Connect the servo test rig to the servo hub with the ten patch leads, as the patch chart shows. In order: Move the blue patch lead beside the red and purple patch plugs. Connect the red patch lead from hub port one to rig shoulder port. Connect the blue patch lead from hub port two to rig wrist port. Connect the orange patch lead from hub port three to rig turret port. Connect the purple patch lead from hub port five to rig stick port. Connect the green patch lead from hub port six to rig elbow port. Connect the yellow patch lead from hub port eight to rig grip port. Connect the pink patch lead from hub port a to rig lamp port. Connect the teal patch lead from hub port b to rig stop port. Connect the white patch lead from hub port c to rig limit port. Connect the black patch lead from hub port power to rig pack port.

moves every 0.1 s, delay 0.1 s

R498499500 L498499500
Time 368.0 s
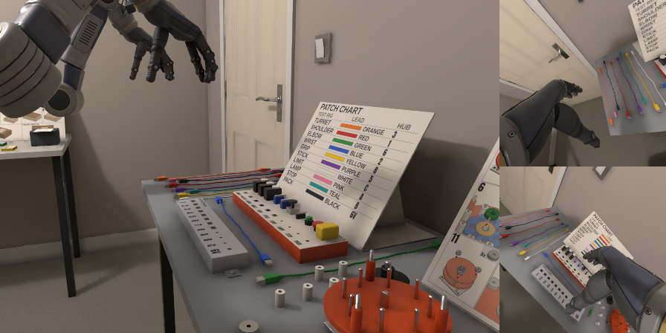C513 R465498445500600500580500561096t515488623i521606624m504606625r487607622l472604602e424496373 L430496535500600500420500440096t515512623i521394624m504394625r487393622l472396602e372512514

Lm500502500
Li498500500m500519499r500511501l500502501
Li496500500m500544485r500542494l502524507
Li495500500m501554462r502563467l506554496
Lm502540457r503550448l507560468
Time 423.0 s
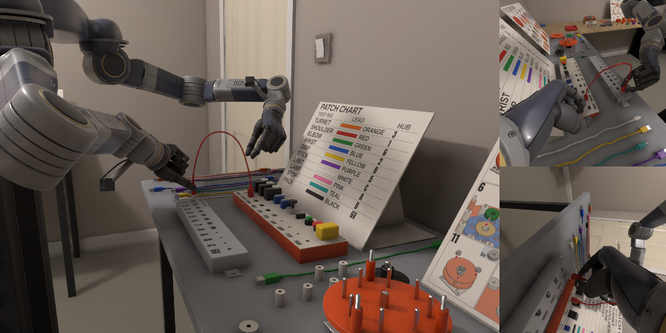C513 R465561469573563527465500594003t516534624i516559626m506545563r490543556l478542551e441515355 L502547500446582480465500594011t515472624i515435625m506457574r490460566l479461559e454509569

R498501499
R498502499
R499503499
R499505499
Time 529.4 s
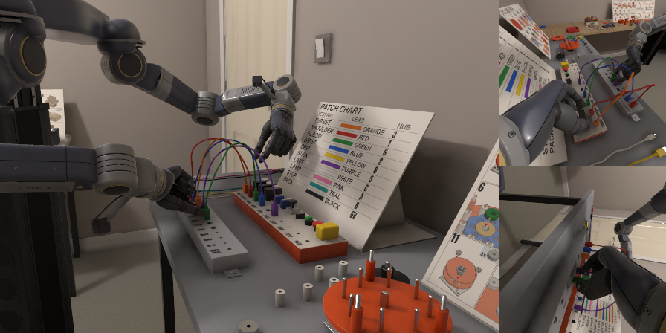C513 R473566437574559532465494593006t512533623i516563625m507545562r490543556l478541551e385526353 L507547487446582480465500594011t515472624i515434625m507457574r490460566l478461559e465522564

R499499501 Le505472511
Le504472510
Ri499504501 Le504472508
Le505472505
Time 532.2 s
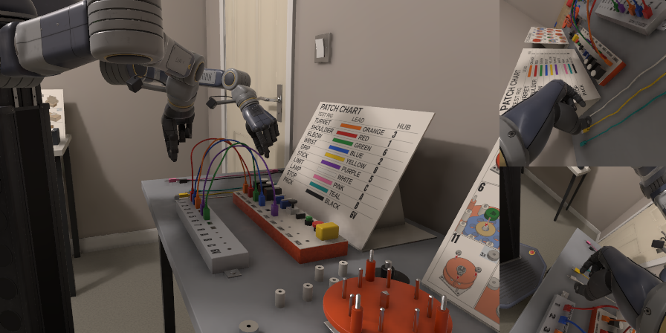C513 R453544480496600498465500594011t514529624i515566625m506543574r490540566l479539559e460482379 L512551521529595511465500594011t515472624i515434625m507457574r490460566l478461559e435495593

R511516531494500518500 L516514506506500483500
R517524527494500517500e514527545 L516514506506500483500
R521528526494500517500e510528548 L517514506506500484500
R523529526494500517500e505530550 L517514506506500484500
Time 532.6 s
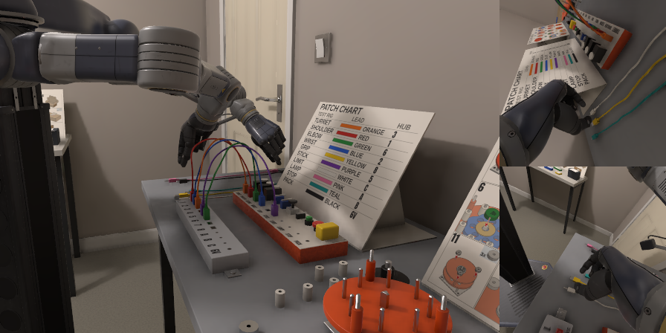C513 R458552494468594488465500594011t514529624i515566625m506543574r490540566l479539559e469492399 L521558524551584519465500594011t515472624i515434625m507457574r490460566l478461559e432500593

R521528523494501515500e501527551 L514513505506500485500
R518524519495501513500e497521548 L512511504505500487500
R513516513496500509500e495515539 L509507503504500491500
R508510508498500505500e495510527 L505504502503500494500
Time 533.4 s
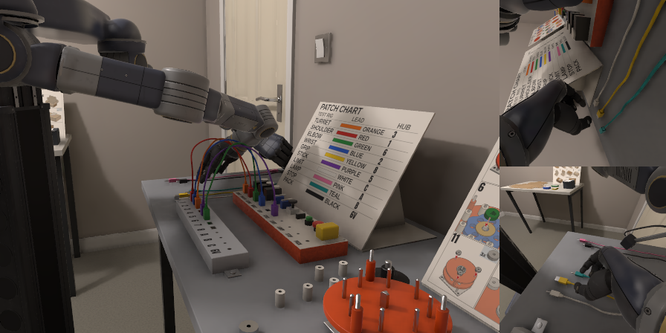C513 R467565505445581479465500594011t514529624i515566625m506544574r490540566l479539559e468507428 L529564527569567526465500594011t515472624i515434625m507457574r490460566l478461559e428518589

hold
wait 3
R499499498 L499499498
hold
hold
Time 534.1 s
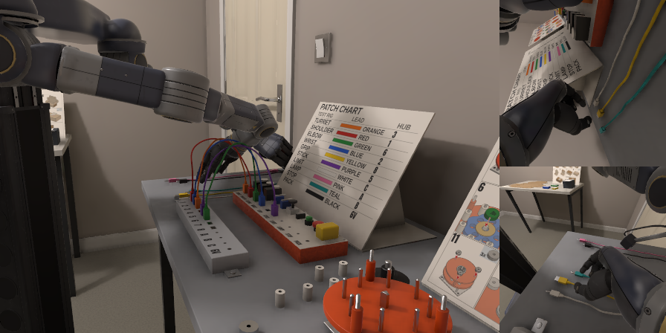C513 R467565505445581479465500594011t514529624i515566625m506544574r490540566l479539559e469506428 L529564527569567526465500594011t515472624i515434625m507457574r490460566l478461559e428518589

hold
R495503498500500501500
R490507496
R484511493499500502500
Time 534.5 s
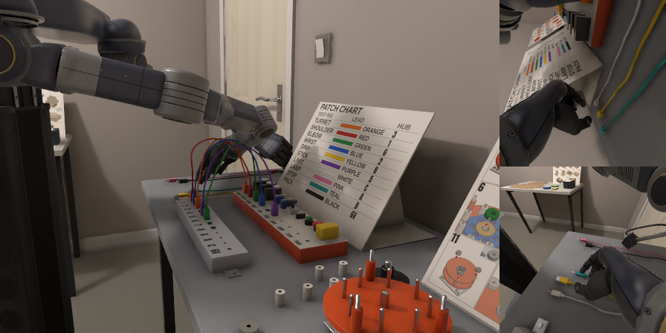C513 R466566504444580479465500594011t514529624i515566625m506544574r490540566l479539559e469507427 L529564527569567526465500594011t515472624i515434625m507457574r490460566l478461559e428518589

R481514491499500503500
R484515493499500503500
R488514495t501503500i500497500
R492511497t500504500i500496500e499504498
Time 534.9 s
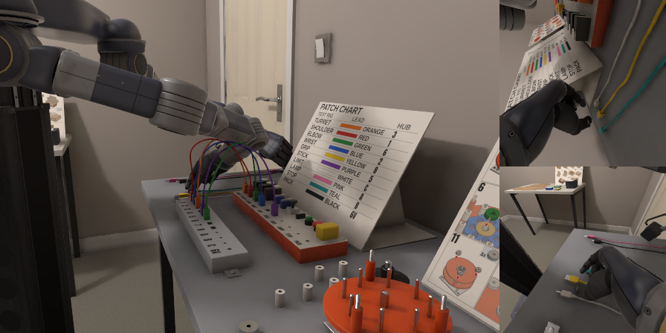C513 R459572501441578478465500594011t514529624i515566625m506544574r490540566l479539559e468511423 L529564527569567526465500594011t515472624i515434625m507457574r490460566l478461559e428518589

R495508497t500504500i500496500
R497503498t500504500i500496500
Rt500504500i500496500
Ri500495500
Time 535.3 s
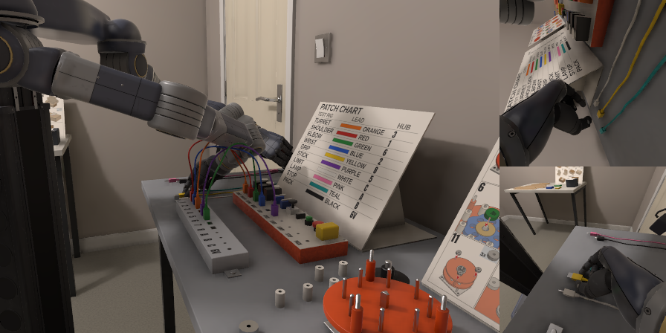C513 R458575500441578478465500594004t515534624i515561625m506544574r490540566l479539559e467513422 L529564527569567526465500594011t515472624i515434625m507457574r490460566l478461559e428518589

Rt500502499i500497499
R498496499t501507497i501492497m500500498r500500498l500500499
R497492499t501512496i502489496m500500497r500500497l501500497
R495491498t501507498i501494498
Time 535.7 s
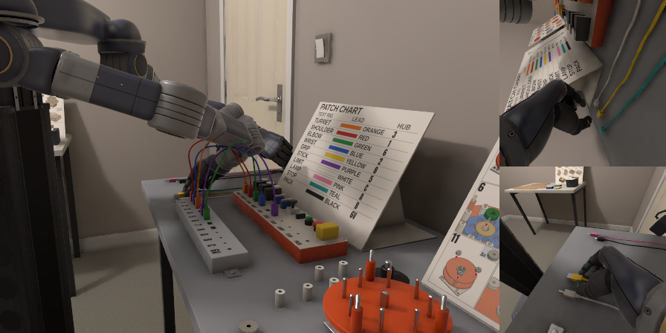C513 R457574500441578478465500594002t515534624i516559625m506544573r490540565l479539559e467513422 L529564527569567526465500594011t515472624i515434625m507457574r490460566l478461559e428518589

R493492497t501505499i501496499m500500497r500500497l501501497
R492495496m500500497r500500497
R492497497m500500497r500500497l500500498
R494498498m500500497r500501498l500500498
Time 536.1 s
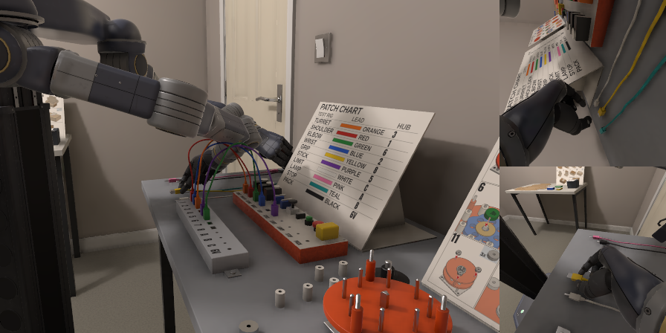C513 R455571499441578478465500594002t515534624i516560625m506544569r490540561l479540555e468512419 L529564527569567526465500594011t515472624i515434625m507457574r490460566l478461559e428518589

R497499498
Rm500500497r499501499l500501499
hold
Rr500501499
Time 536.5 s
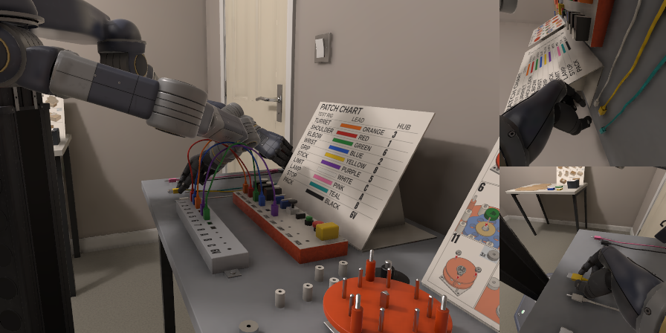C513 R454571499441578478465500594002t515534624i516560625m506544566r490541559l479540553e468512418 L529564527569567526465500594011t515472624i515434625m507457574r490460566l478461559e428518589

hold
hold
L500507500501501496500
L501516501502501493500
L502522502503501492500
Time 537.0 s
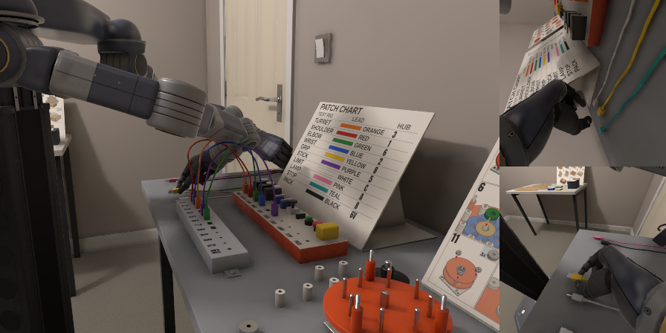C513 R454571499441578478465500594002t515534624i516560625m506544565r490542559l479541553e468512418 L530566527572564526466500594011t515472624i515434625m507457574r490460566l478461559e427520588

L502522502503500493500t500497500i500504500
L501517500502500496500
L500510499t500497500i500505500
Lt500497500i500505500
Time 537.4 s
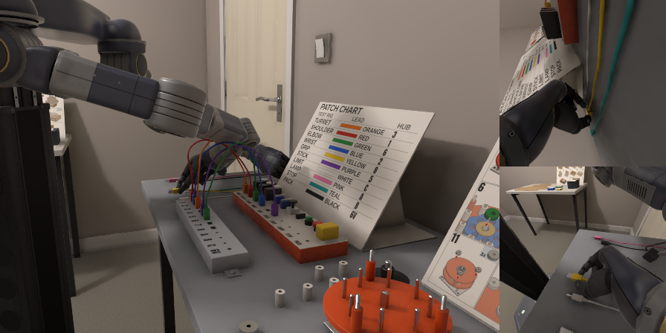C513 R454571499441578478465500594002t515534624i516560625m506544565r490542559l479541553e468512418 L531574528577557528466500594007t515469624i515438625m507457574r490460566l478461559e422531583

Li501505500
Lt500497501i501505500
Lt500499500i500503499
Lt501493498i501507497m500500499r500500498l501500499
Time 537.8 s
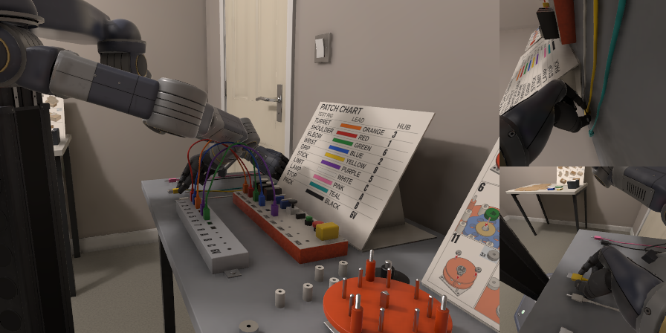C513 R454571499441578478465500594002t515534624i516560625m506544565r490542559l479541553e468512418 L531575528577557528466500594004t515468625i516442626m507457574r490460566l478461559e422531583

Lt502488495i502512495m500500497r500500497l501500497
Lt501486495i502512495
Lt501486496i502513496m500500497r500500497l501500497
Lm500500497r500500497
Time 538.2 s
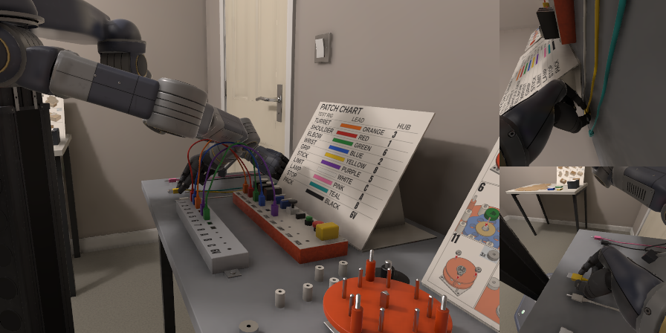C513 R454571499441578478465500594002t515534624i516560625m506544565r490542559l479541553e468512418 L531575528577557528466500594002t515467624i516443625m507457571r490460563l479461557e422531583

R499498500 L499498499m500500497l500500498
R499495500 L499495499t502487496m500500497r500500497l500500498
R499489499501500499500 L497489499499500501500
R499482499501500497500e504487495 L496482498499500503500i502513495m500500497r500499497l500499498
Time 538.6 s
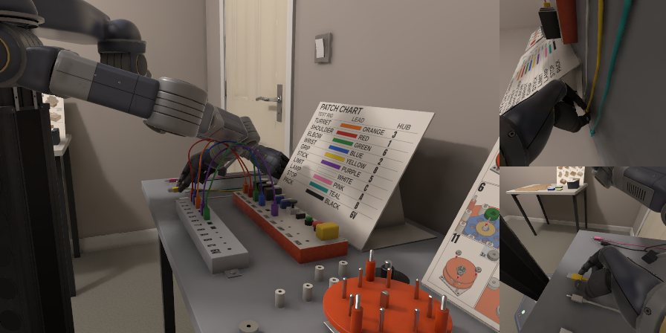C513 R454569499441578478465500594002t515534624i516560625m506544565r490542559l479541553e468511418 L531574528577558528466500594002t515467624i516443626m507456568r491460560l479461554e422531583

R499475497502500493500e505479488 L494474496498500506500
R498470495504500490500e505476483 L491467494496500510500m500500497r499499498
R497467493505500488500e503474477 L488464491495500513500m500499498r499499499l500499499
R496467491506500485500e501473474 L487463488494500515500
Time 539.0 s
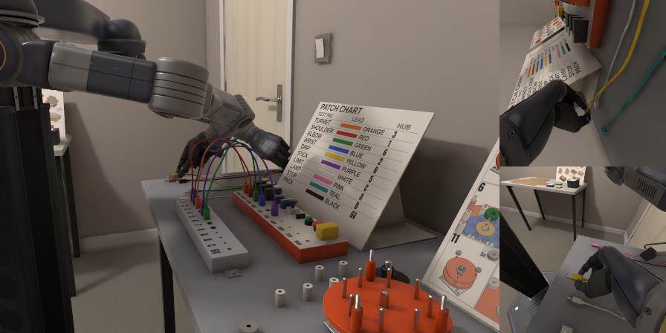C513 R454558498451585482465500594002t515534624i516560625m506544565r490542559l479541553e470503412 L528562526569567525466500594002t515467624i516443625m507456564r490459557l479460552e426519589

R495467489506500484500e499470473 L486463486494500517500
R494468487506500484500 L485463485494499518500m500499499r500499499l500499499
R494469487506500484500 L485464485494499518500
R494469488506500484500t501507498i500494498r499501499l500500499 L485464485493500517500
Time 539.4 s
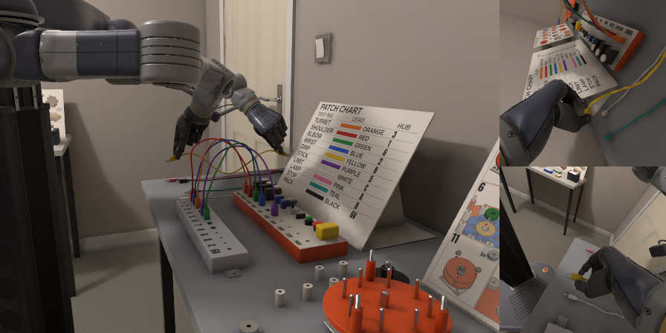C513 R453544494473596490465500594002t515534624i516560625m506544565r490542559l479541553e469490401 L521547520549585519465500594003t515467624i516443625m507455563r490458556l478459551e436495592

R494470488506500484500t502508497i501492497m500501499r499501498l500501499e490469476 L485465485493500517500e512477495
R495471486506500483500t502507498i501494498m500501498l500501499 L486466485493499518500e514480494
R497476481506499484500t501505499i501496499 L490471479493500518500e522487490
R500482476506499485500m500499500 L493479472494500517500e529491486
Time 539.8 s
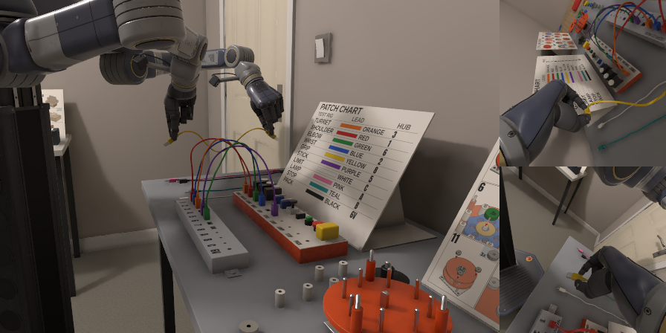C513 R452532488499600499465500594003t516535624i516559625m506545564r490543557l478542552e465476390 L514532513525596509465500594003t515467624i516443625m507455563r490458556l478458551e441484591

R506490467506500486500 L499488463494500516500e536492480
R510497460506500486500t500506498i500493498 L503496456494500516500
R512502455505500486500t500505498i500495498r500500501 L506501451494500516500
R513504453505500487500t501506498i501493498e456518451 L507504449494500516500e543507465
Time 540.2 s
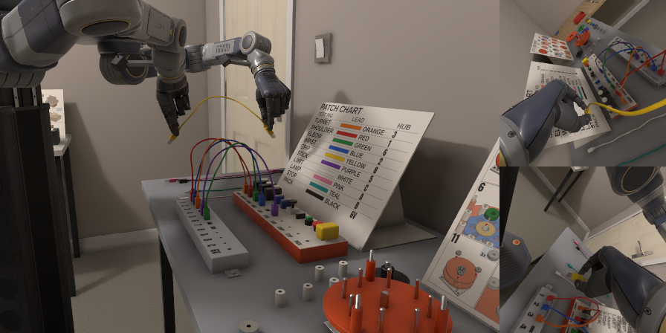C513 R457528473521597509465500594002t516535624i516560625m506544564r490543557l478542552e454473372 L514528496500600500465500594003t515467624i516443625m507455563r490458556l478458551e456481583

R514506452505500487500t501508498i501492498m500501500r500500499e449523454 L507505449494500515500e539508463
R514506452504500487500t501509497i502491497m500501499e444529459 L507506450494499515500e536513462
R513507455504500487500t501510497i502490496l500500499e444533468 L506509452494499515500e531515460
R513508460504500487500t501512496i502488495e445534476 L504513457495500514500
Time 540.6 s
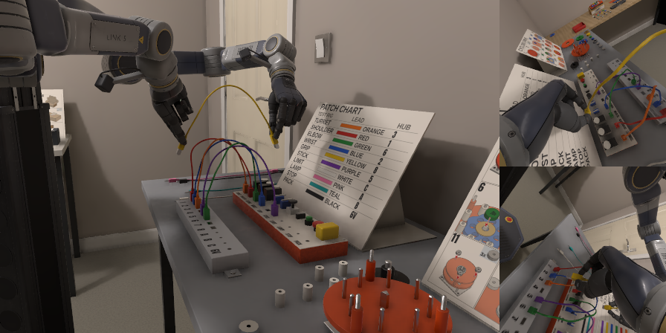C513 R464530453541590516465499594002t516535624i516559625m506545563r490543557l478542552e431484351 L517531473476597491465500594003t515467624i516443625m507455563r490458556l478458551e473485566

R511510468504500488500e453531486 L501520465495500513500
R510512477503500490500t501510497i501490497r500501499e464529493 L498527473495500512500
R509514485502500491500t501512496i502489496e474526498 L495532480495500511500
R508516490502500491500i502488496e479524501 L494536485495499510500
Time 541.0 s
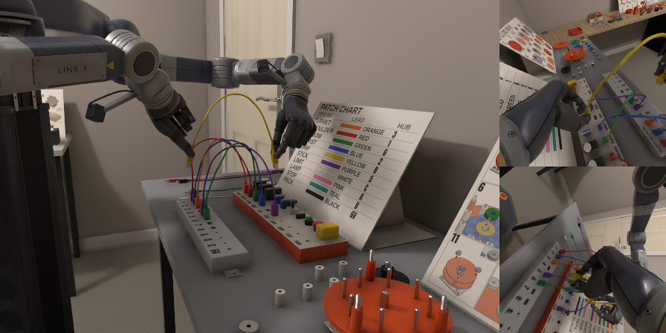C513 R470535440555580521465499594002t516535624i516559625m506545563r490543556l478542551e410498344 L516540458457589485465499594003t515467624i516443625m507455563r490458556l478458551e482494552

R508517493503500492500t501508498i501492498m500500499e481524502 L494535489496499508500
R507516493503500492500t500504499i500496499 L494531493498500505500
R506514493502500493500m500500501r500499501l501500501 L495525496499500503500
R505512494502500494500 L497519498
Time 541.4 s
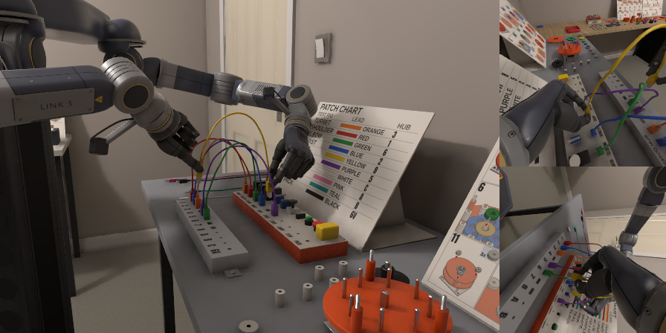C513 R474542436565572525465500594003t516535624i516560625m506545562r490543556l478542551e400509345 L513555453447582480465500594003t515467624i516443625m507455563r490458556l478458551e482506546

R504509497501500495500m500499502r500499502l501499501 L499512500
R502505499501500497500 L499506501
R500502499 L499502501
hold
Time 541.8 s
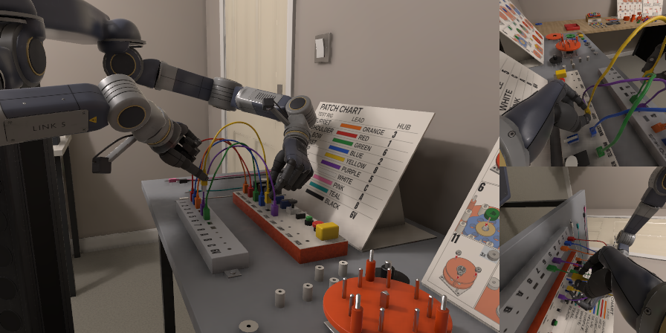C513 R476545435569567526465500594002t516535624i516560625m506544564r490542558l479541552e395516347 L513560453447582480465500594003t515467624i516443625m507455563r490458556l478458551e482510545

hold
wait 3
R500499502 L499499501
hold
hold
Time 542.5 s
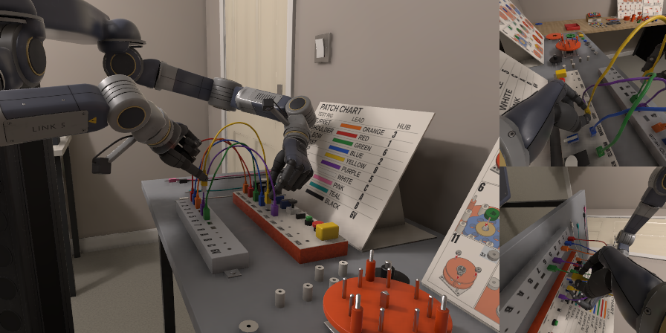C513 R476545435569567526465500594002t516535624i516560625m506544564r490542558l479541552e395516347 L513560453447582480465500594003t515467624i516443625m507455563r490458556l478458551e482510545

R499500501 L499500501
hold
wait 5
L500500500
L500502500
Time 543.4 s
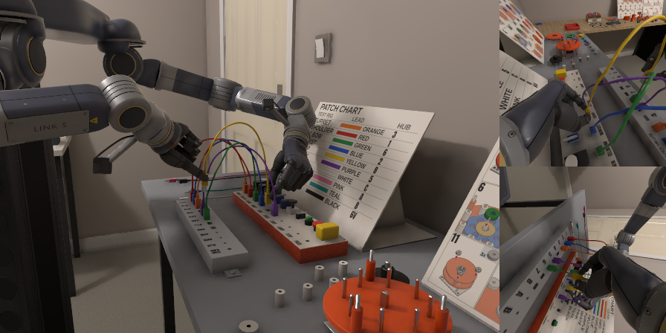C513 R476546435569567526465500594002t516535624i516560625m506544564r490542558l479541552e395516347 L513560453447582480465500594003t515467624i516443625m507455563r490458556l478458551e482510545

L499503500
L499504500
L499505500
hold
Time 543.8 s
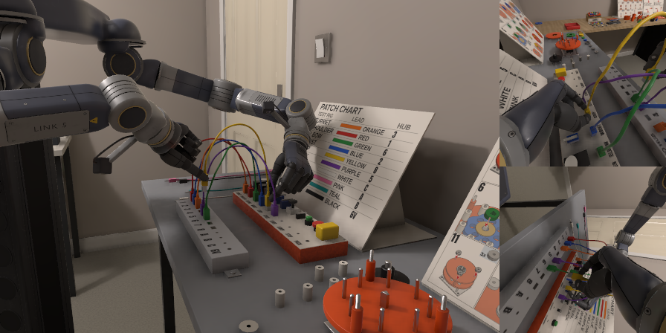C513 R476546435569567526465500594002t516535624i516560625m506544564r490542558l479541552e395516347 L513562452447582480465500594003t515467624i516443625m507455563r490458556l478458551e481511544

hold
L499501501
hold
hold
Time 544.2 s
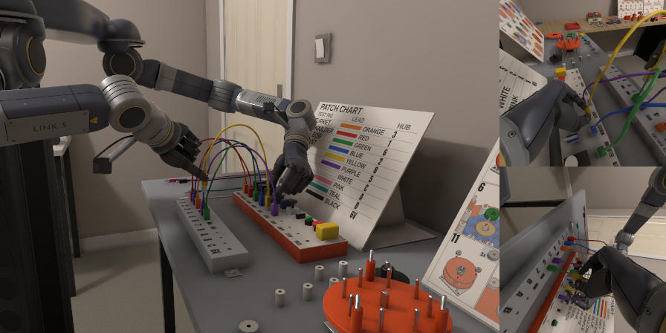C513 R476546435569567526465500594002t516535624i516560625m506544564r490542558l479541552e395516347 L513562452447582480465500594003t516467624i516443625m507455563r490458556l478458551e481511544

L498502501t503483494i503515494r500499500
L498503502t504473488i505525488m500501501l500500501
L498505502501500497500t504469485i506529484m500501500
L497506501502500494500t503468485i506531484e500496504
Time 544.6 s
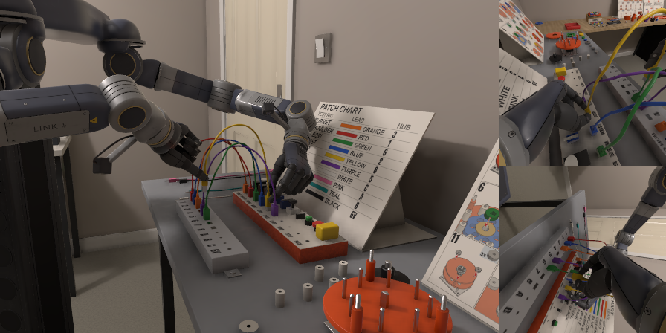C513 R476546435569567526465500594002t516535624i516560625m506544564r490542558l479541552e395516347 L513563453447582480464500593001t516465624i516443625m507455563r490457556l478458551e481512544

L496506501504500490500l501500500e500492507
L496507501505501488500e500491507
L496511502504501492500
L498514503502500496500
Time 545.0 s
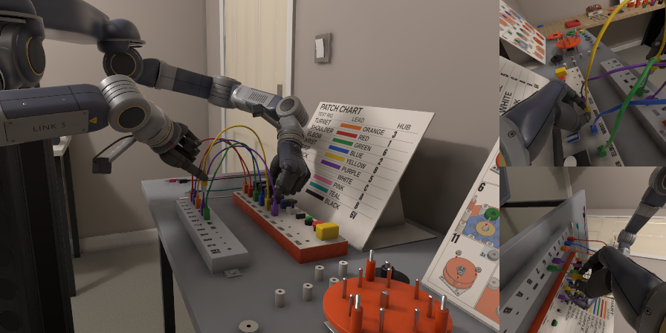C513 R476545435569567526465500594002t516535624i516560625m506544564r490542558l479541552e395516347 L513564452459590484465501594001t517465623i516442625m507456563r490457556l478458551e481508547

L498514503
Lt502470486i506532482
hold
hold
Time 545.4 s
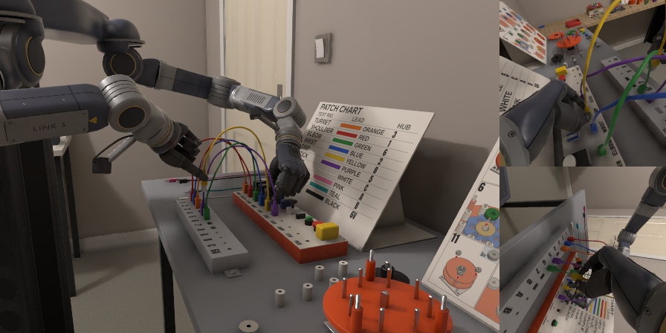C513 R476546435569567526465500594002t516535624i516560625m506544564r490542558l479541552e396516347 L513565453461591483464502593001t517465623i517443625m507456563r490457556l478458551e481509548

Rt499504499i501494498m500500501l500500501
Rt499506498i501492497 Lt501481493i503520491
R500500499t499507498m500501499r500501499l500501500 L498508501t500497499i500504499
R501502497500500499500t500508498l500501499 L499506500t500501500i501499500
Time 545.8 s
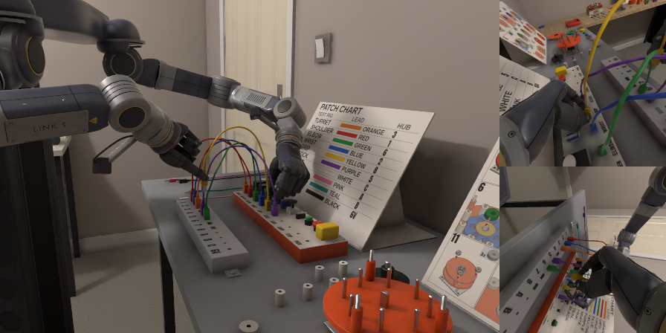C513 R476546435569567526465500594002t514534624i516559625m506544565r490542558l478541553e396516347 L513565453461590484464501593001t517466623i516443625m507456563r490457556l478458551e481509548

R502504495t501508498i501493498m500501498r500501498 L499502499t500502500i501497500
R502505495500500499500l500500499 L500497498t499502500i500496500
R502505494 L500495498t499503500i499494500m500500502r500501501l500501501
R502505493501500499500 L500495499500500500500t498503500i498492501m500502504r500500503l500502504
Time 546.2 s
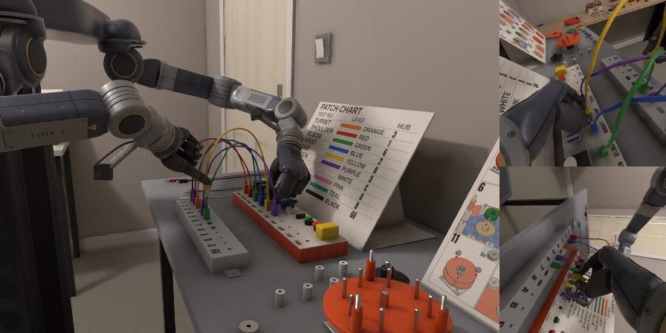C513 R477548433570566527465500594002t514535624i516559625m506545563r490543556l478542551e394518348 L513566452461591485465500594007t517470624i517441625m507456563r490457556l478458551e481508547

R502506493501500498500 L501494501t498503500i498492500m500501507r500502506l500501503
R503506493 L504490502500500501500t498501500m499500504r500501503l501502503
R503506493500500499500e498501501 L508483504499500502500t499499500i499494500m499500502r500503504l501501504
R503506493 L510477506498500505500i500498501m500500502r500502503
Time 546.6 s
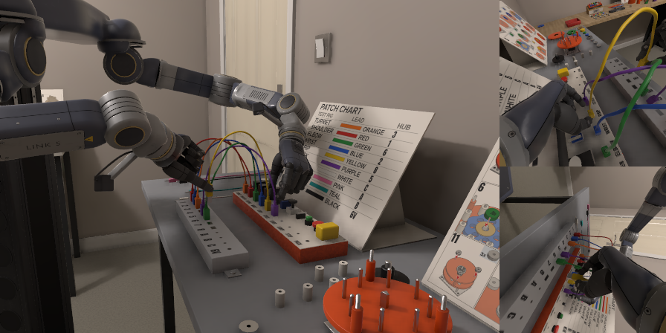C513 R479550429571564527465500594002t514535624i516559625m506545563r490543556l478542551e391521349 L515562453460590485465500594013t515473624i515433625m506457569r490459561l479461555e482507547

R503506493500500499500 L509474509497500509500i500502500m500500502r500501503l500500503
R502507495 L505474514496500510500m500500502r500500502e501493501
R501510496500500499500 L498479523497500508500i500503500m500500502l500500501
R500512498 L492486532498500505500m500500502r500499501
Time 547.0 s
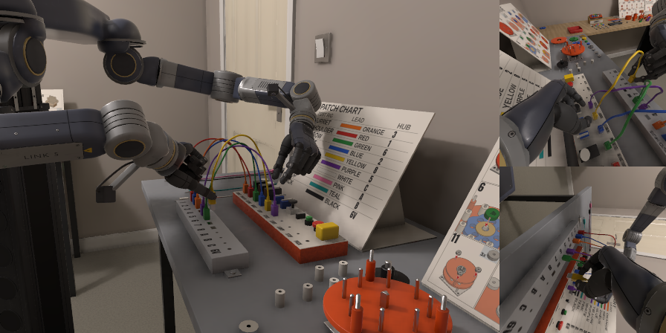C513 R480553426572563528465500594002t514535624i516559625m506545563r490543556l478542551e389522350 L518551457449584481464500593012t515472624i515433625m506457571r490461565l479461559e483504546

R499514500 L487491537m500500502r500499501
R499514500 L486494535m500499502e486498528
R500510500 L489496526
R500506500t502508498 L494498516
